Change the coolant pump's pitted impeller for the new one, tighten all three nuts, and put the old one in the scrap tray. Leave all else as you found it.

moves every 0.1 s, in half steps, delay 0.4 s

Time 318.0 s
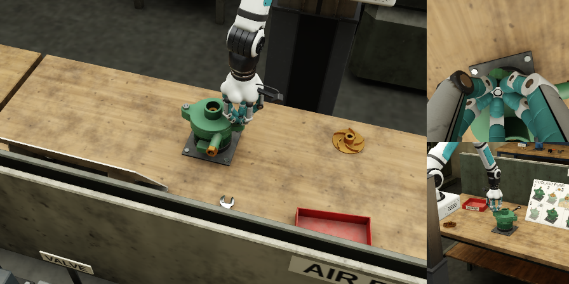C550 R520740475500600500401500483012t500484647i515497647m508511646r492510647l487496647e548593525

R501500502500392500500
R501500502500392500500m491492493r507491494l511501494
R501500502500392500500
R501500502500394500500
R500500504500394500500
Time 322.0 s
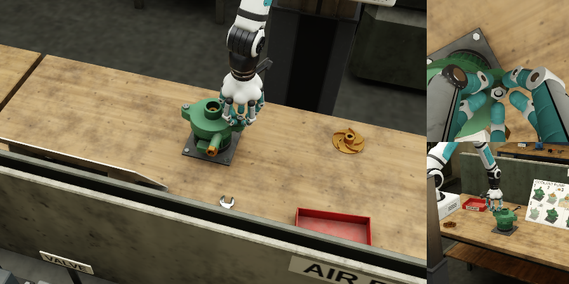C550 R520740475500600500477500403029t500478646i521493647m513518647r486518646l479493646e548593525

R501500502500606500500
R499498503500606500500r501499500
R499498503500606500500m499500500
R499498503500606500500
R499500503498606501500
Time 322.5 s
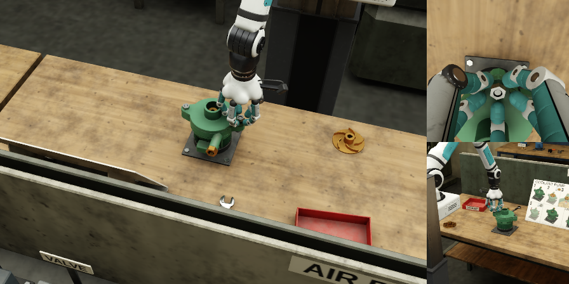C550 R520740475500600500406500466029t500478646i521493647m513518647r487518646l479493646e548593525

R498500501498606501500
R501498502500606500500
R501498502500606500500
R501498502500606500500
R501498502500606500500
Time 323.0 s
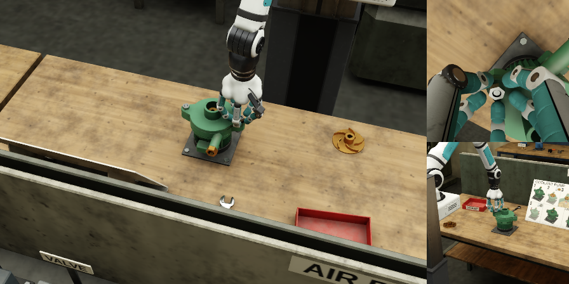C550 R519740475500600500421500561028t500478646i521493647m513517647r487518646l479493646e548593525

R499500503500606500500
R499500503498578501500
R499498503498536501500
R501498502
hold
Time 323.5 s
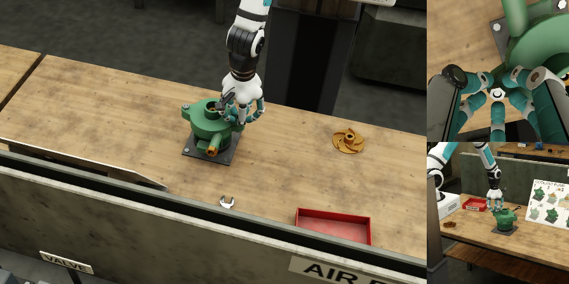C550 R520740475500600501508499600028t500478646i521493647m513517647r487518646l479493646e548593525

hold
Rt500503500i496501500m498497500r502497500l503501500
R501500502500496500500t500504500i495501500m497496500l504502500
Rt500504500i495502500m497496500r503496500l505502500
R499500503500496500500t500504500i495502500m497496500r503496500l505502500
R499500503500494500500t500504500i495502500m497496500r503496500l505502500
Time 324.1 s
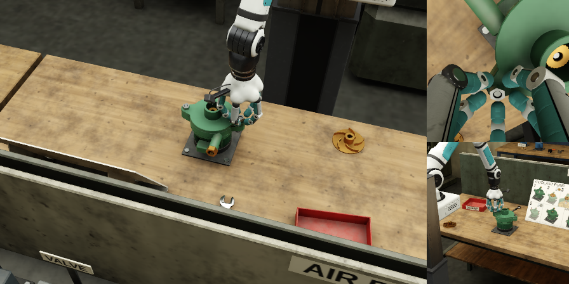C550 R520740475500600500533500594028t500478646i521493647m513517647r487518646l479493646e548593525

R499500503500492500500t500504501i495502500m497496500r500500499l505502500
R500502500500466500500i499500499m500500499r500500499l500500499
R501502502499426498500t500502498i495501497m497495497r505494497l506502496
R501502502499400498500t500505495i490502494m495490494r508490494l511504493
R499500503500394500500t500508494i487503492m493488492r509488492l513506492
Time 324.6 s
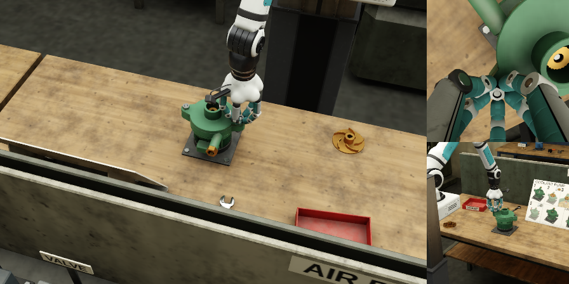C550 R520740475500600500530500595017t500484646i514496647m509513647r490514647l484495647e548593525

R499500503500394500500i488503493m493489493r508489493l512508493
R499500503500392500500m494490494
R499498503500392500500t500506497i490502495m495492495r505491495l509510494
R499498503500394500500t500507496i489502494m495491494r506490494l509512493
R499498503500394500500i489503494m494490494r506489494l510512493
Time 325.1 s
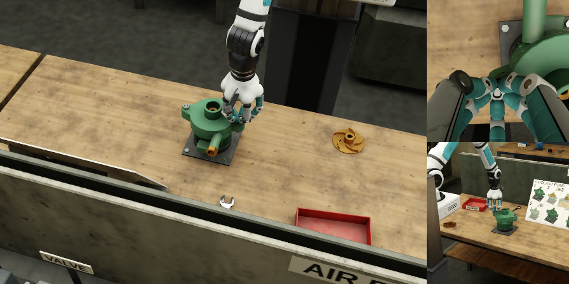C550 R520741475500600500464500593013t500485646i513496646m508511646r491513646l486493646e548593525

R499498503500394500500
R497498504500394500500
R497498504500394500500
R497498504500394500500
R497498504500394500500
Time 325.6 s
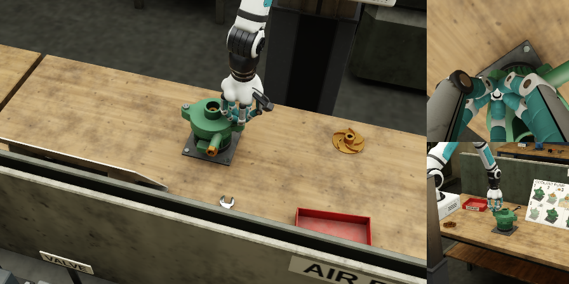C550 R520741475500600501402500520013t500486646i512496646m508511646r492513646l486493646e548593524

R497498504500394500500r505488493l509512493
R497498504500394500500
R496500502500392500500
R496500502500392500500
R496498502500394500500
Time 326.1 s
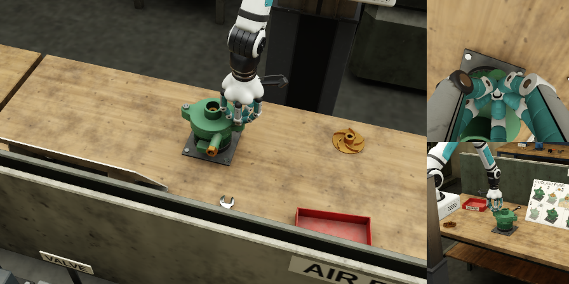C550 R520740475500600500430500429013t500486646i513496646m509511646r492513646l487493646e548593525

R496500502500394500500m493490493r504487493l509513493
R496500502500394500500
R498498501500394500500
R497498499500394500500
R497500499500394500500
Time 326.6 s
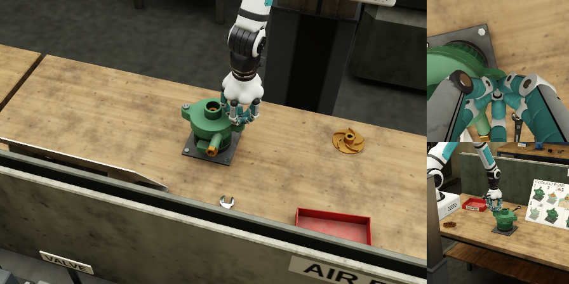C550 R520740475500600500522500402013t500486645i513496646m509511646r492513646l486494646e548593525

R498500501498394501500
R498500501498394501500
R500500500500394500500
R500500500500394500500m492491493r503486493l510510493
R500500500500394500500
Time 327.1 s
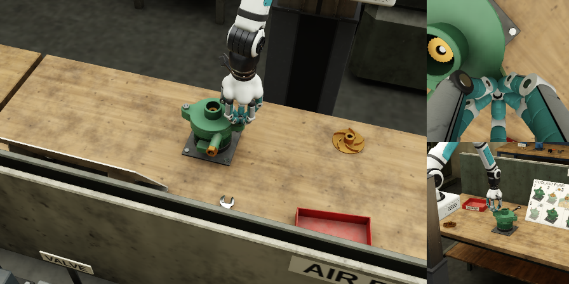C550 R520740475500600500594500465013t500486645i513495646m509511646r492513646l486495646e548593525

R500500500498406501500
R500500500498446501500
hold
hold
R501500502500502500500t500506497i490504494m492492494r505488494l510507494
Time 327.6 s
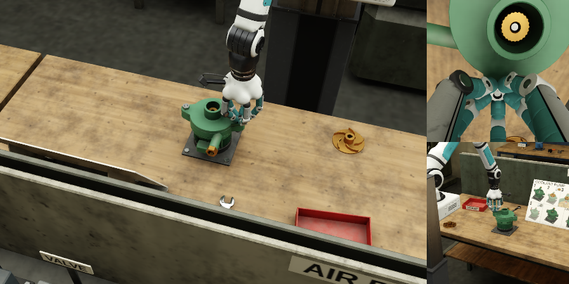C550 R520740475500600500580500560013t500486645i512496646m509511646r491513647l486495646e548593525

R501500502500506500500t500503499i495502498m496496498r502494498l504504498
R501500502500510500500t500499500i500499500m501500500r499500500l500501500
R501500502500520500500i501500500l499500500
R501500502500554500500m500501499r500500499
R501500502500588500500t500499499i501500499m500501499r500500499l499500499
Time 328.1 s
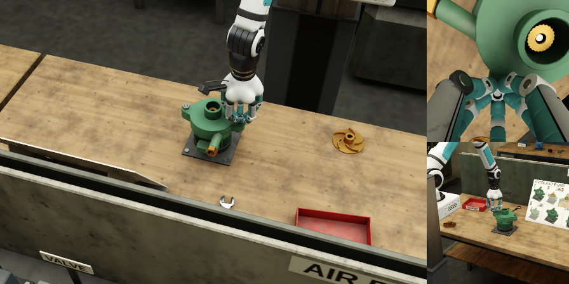C550 R520740475500600500564500577013t500486645i512496646m509511646r491513647l486495646e548593525

R501498502498602501500t500498500i502500500m500502500r499501500l498499500
R501498502498606501500t500495500i506499500m502505500r497504500l495498500
R501498502500606500500t500495501i508499500m502506500
R499498503500606500500t500496501i506499500m502504500
R499498503500606500500i502499500
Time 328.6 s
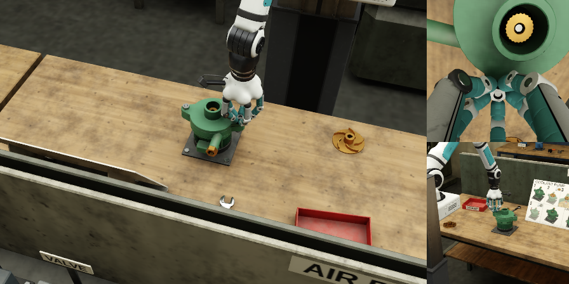C550 R520740475500600500588500547018t500485645i514494646m511512646r490514647l484495646e548593525

R499498503500606500500l499500500
R499498503500606500500
R501498502500606500500
R501498502500606500500
R500498500500606500500
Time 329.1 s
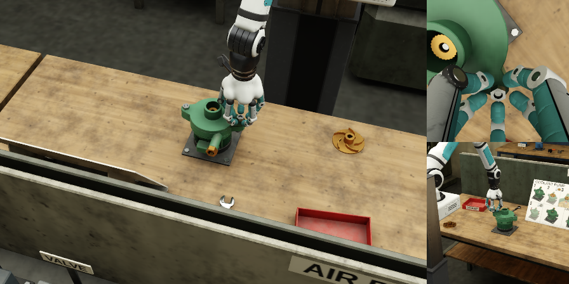C550 R520740475500600500588500452028t500479646i522493646m513518646r487518647l480493646e548593525

R500500500500606500500
R499500503498606501500
R499498503498606501500
R499498503500606500500
R499498503499606498500
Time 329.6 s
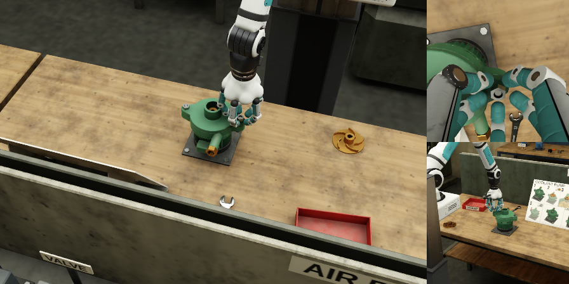C550 R520740475500600500507501400029t500478646i521493646m513518646r487518647l479493646e548593525

R499498503500606500500
R499498503500606500500
R501500502500606500500
R501500502500606500500
R500498500498606501500
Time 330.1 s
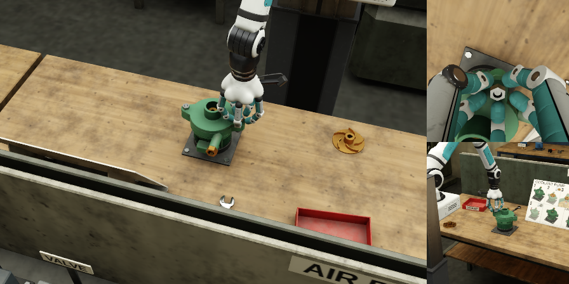C550 R520740475500600500420500440029t500478646i521493646m513518646r487518647l479493646e548593525

R499498503498606501500
R499498503500606500500
R499498503500606500500
R501498502500606500500
R501498502500606500500m500501500
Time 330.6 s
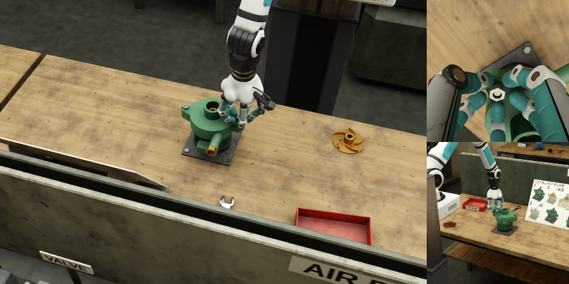C550 R520740475500600500406500535028t500478646i521493646m513518646r487518647l479493646e548593525

R501498502500606500500
R501500502500606500500
R499500503500580500500
R499498503498536501500
hold
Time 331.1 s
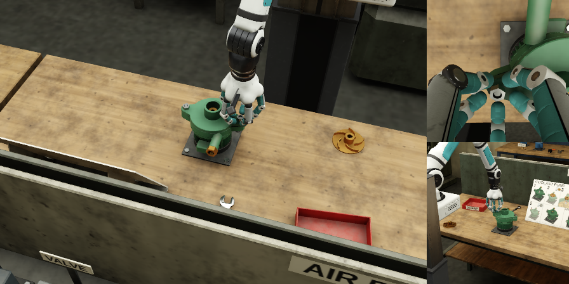C550 R520740475500600500478500598028t500478646i521493646m513518646r487518647l479493646e548593525

R501498502500500500500
hold
Ri501500500
R499498503500498500500t500503500i497501500m498498500r502497500l503501500
R499498503500496500500t500504500i496502500m498497500r503496500l504502500
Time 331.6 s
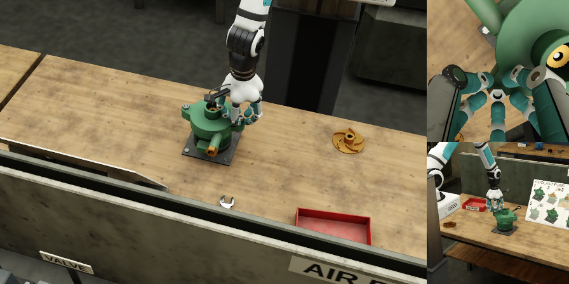C550 R520740475500600500534500594028t500478646i521493646m513518646r487518647l479493646e548593525

R499500503500496500500t500504500m498497500r503496500l505502500
R501500502500496500500t500504500i496502500m497497500r503495500l505502500
R501498502500494500500t500504500i496501500m497497500r503495500l505501500
R501498502500492500500t500504500i496501500m497496500r503495499l505501499
R499498503500466500500t500499500i495501500m498496500r501499499l501500499
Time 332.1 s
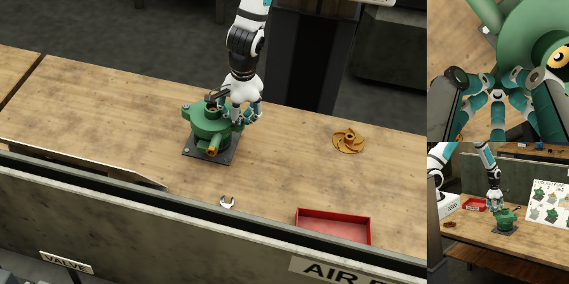C550 R520740475500600500532500595024t500481646i519493646m512517646r488516647l481494647e548593525

R499498503500426500500t500501499i498500499m500499499r502497498l503501499
R499500503500402500500t500505497i494501496m497495496r506493495l507503496
R501500502500394500500t500509495i490502493m495492494r509490493l512505493
R498500501499394498500t500510496i488503493m494490494r510489493l513505493
R498498501499394498500t500509496i487503493
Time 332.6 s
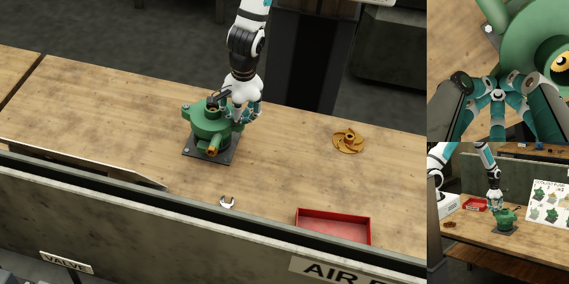C550 R520740475500600500519500598016t500484647i515496647m509513647r490512648l485495647e548593525

R498498501498394501500t500508496m494490494
R498498501498394501500r510491493
R498498501500394500500l511505493
R498498501500394500500
R498498501500394500500
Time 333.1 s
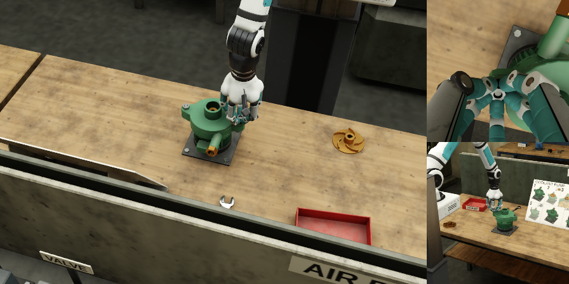C550 R520740475501600501431500572013t500486646i515495646m508513646r491510647l487495646e548593525

R498498501500394500500
R498498501500394500500
R498498501500394500500
R498498501500392500500
R500498500500392500500
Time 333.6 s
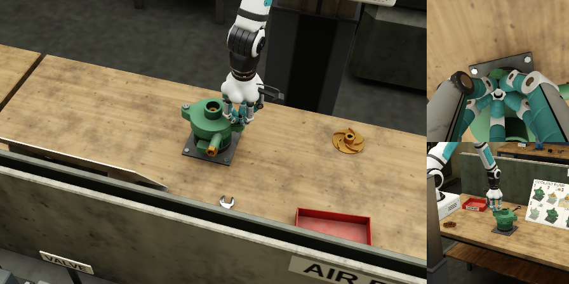C550 R520740475500600500402500481013t500486646i515495646m508513646r492511647l487495646e548593525

R500498500500394500500
R500498500500394500500
R501498502500394500500m495490494r509492493l510505494
R501498502500394500500
R499500503500394500500
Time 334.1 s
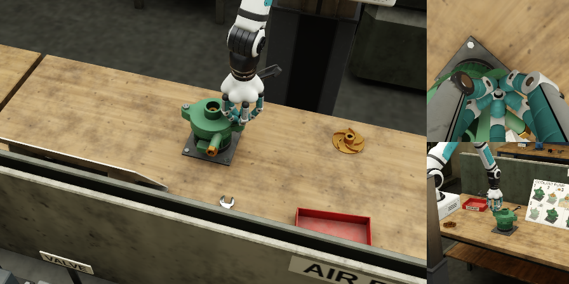C550 R520740475499600500463500407013t500486646i515495646m508512646r492511647l487495646e548593525

R499500503500394500500
R499498503500394500500
R499498503500394500500
R499498503500394500500m495489494l510503495
R500498504500394500500
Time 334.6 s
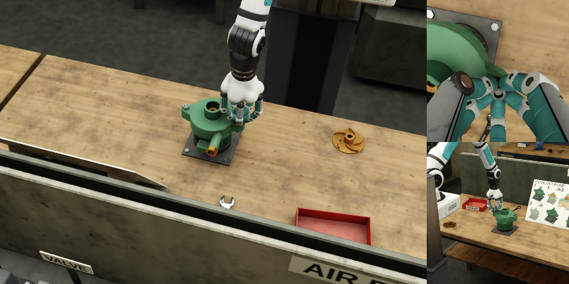C550 R520740475500600500558500419013t500486646i515495646m509512646r492511647l487496646e548593525

R500498504500394500500i486504492l510502494
R500498504500394500500
R499498503500394500500
R497498504500406500500
R497498504500446500500
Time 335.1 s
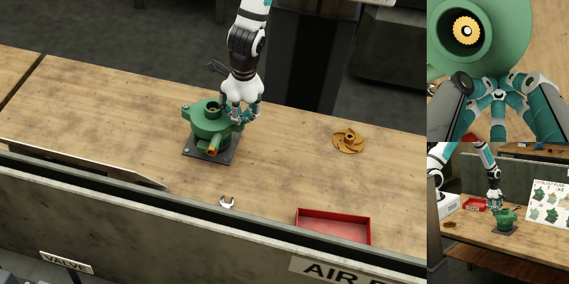C550 R520740475500600500600500504013t500486646i515495646m509513646r492511647l487496646e548593525

hold
R497498504500498500500
hold
hold
R497498504500504500500t500505497i491503495m496493496r506494496l507502497
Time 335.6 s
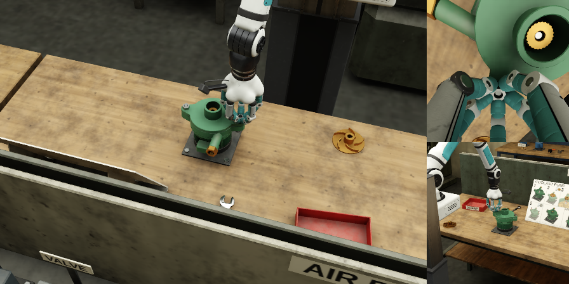C550 R520740475500600500564500577013t500486646i515495646m509512646r492511647l487496646e548593525

R497498504500506500500t500501499i498501499m499498499r501499499l502500499
R497498504500510500500t500499500i501500500m501500500r500501500l499500500
R497500504500520500500m501501500
R497500504500554500500i501500500r500500499
R499498503500588500500t500499500m501501500r500500499l500499500
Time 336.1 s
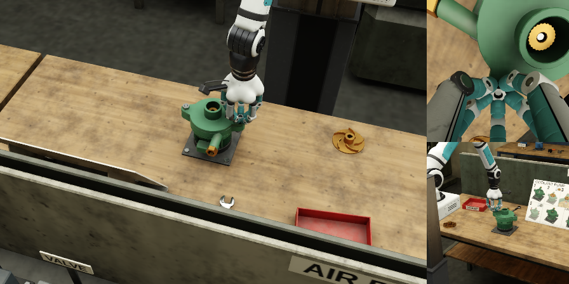C550 R520740475500600500564500577013t500486646i515495646m509513646r492511647l487496646e548593525

R499498503500604500500t500496499i504499500m502503500r498502499l498498499
R499498503500606500500t500494500i505498500m503504500r496505500l495497499
R501498502500606500500i504499500r495505499l494497499
R500498500500606500500i502499500r497503500l496499500
R501498502500606500500r499501500
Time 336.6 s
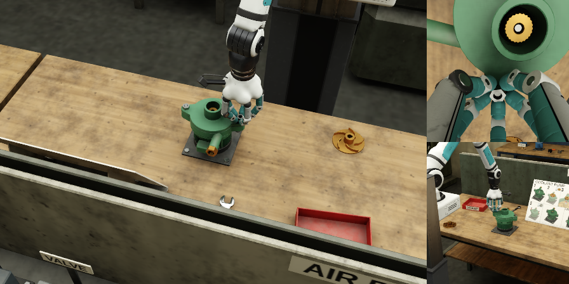C550 R520740475500600500588500547018t500484647i516495647m510514646r491514647l484496647e548593525

R501498502500606500500
R501498502500606500500r501499500
R499498503500606500500
R499500503500606500500
R499500503500606500500
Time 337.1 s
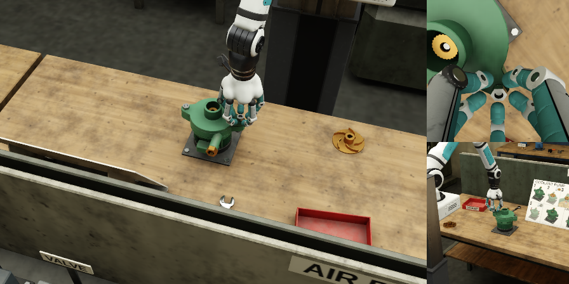C550 R520740475500600500587500451029t500478647i521493646m513518646r486519646l479493646e548593525

R500500500500606500500
R501498502500606500500
R499498503500606500500
R499498503500606500500
R499498503500606500500
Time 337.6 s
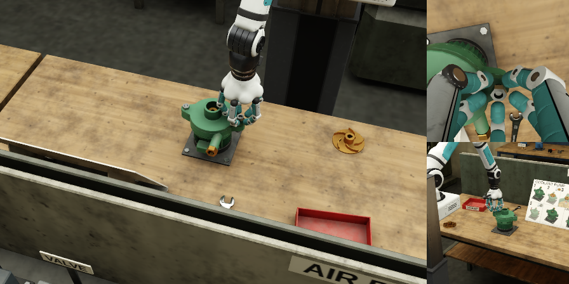C550 R520740475500600500507500400028t500478647i521493646m513518646r487518646l479493646e548593525

R501498502500606500500
R501498502498606501500
R501498502498606501500
R499498503500606500500
R499498503500606500500
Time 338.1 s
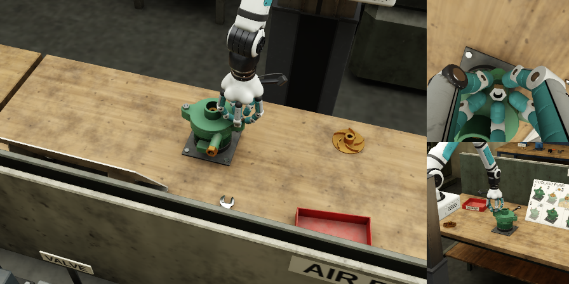C550 R520740475500600501420500440028t500478647i521493646m513518646r487518646l479493646e548593525

R501500502500606500500
R501498502500606500500
R501498502500606500500
R498498501498606501500
R498498501498606501500
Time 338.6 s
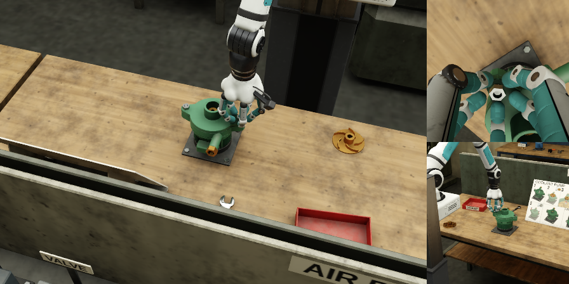C550 R520740475500600501406500535028t500478647i521493646m513518646r487518646l479493646e548593525

R501498502500606500500
R502498504500606500500
R501498502500578500500
R501498502500536500500
hold
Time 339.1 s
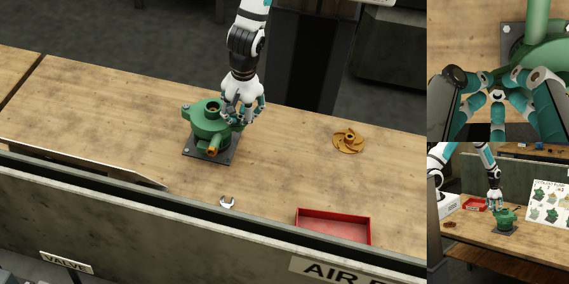C550 R520740475500600500479500598028t500478647i521493646m513518646r487518646l479493646e548593525

hold
hold
R499500503500498500500t500504500i497501500m498497500r502497500l503501500
R499500503500496500500t500505500i496502500r503497500l504501500
R499498503500494500500t500505500i496502500m498496500r503496500l504501500
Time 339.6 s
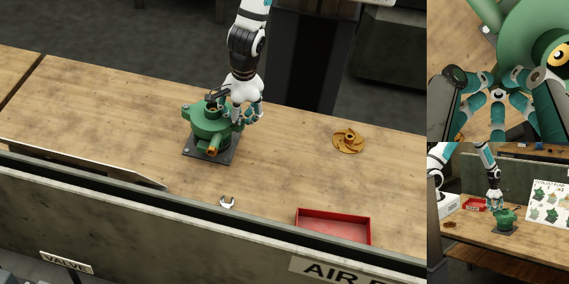C550 R520740475500600500534500594028t500478647i521493646m513518646r487518646l479493646e548593525

R499498503500494500500t500505500i495502500m497496500r503496500l504501500
R499498503500494500500t500505500i495501500m497496500r503496500l504501500
R498498501500486500500t500505500i495501500m497496500r503496500l504501500
R498498501500450500500t500500499i495501500m500499500r500500499l505502500
R499500503500414500500t500504497i496501497m497496497r504495496l504501497
R499500503499398498500t500507495i492502494m495492494r507491493l509503494
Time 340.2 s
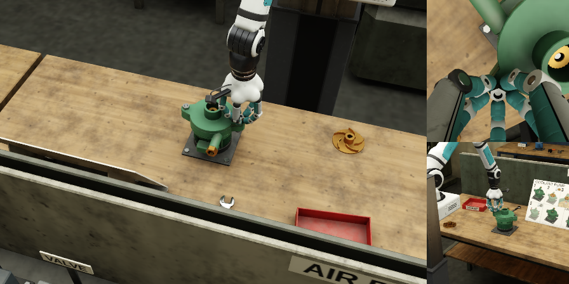C550 R520740475500600500530500595018t500484647i517495647m510514646r490514647l483494646e548593525

R499498503499394498500t500510495i489503492m493490493r508488492l512505492
R499498503498394501500m493491494
R499498503498394501500r507489494
R499496503500394500500i490503495
R499498503500394500500l512506493
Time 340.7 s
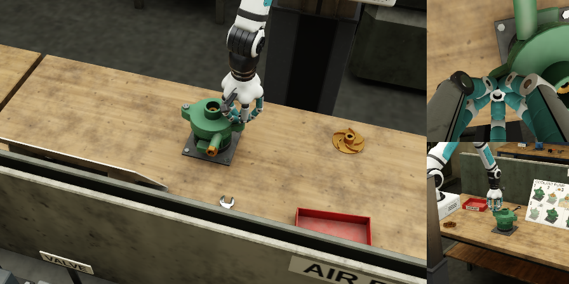C550 R520740475500600501475500597014t500485646i513496646m509511646r491513646l485494647e548593525

R499498503500394500500
R499498503500394500500
R499498503500392500500
R499498503500392500500m493493494r505489493
R496498502500394500500
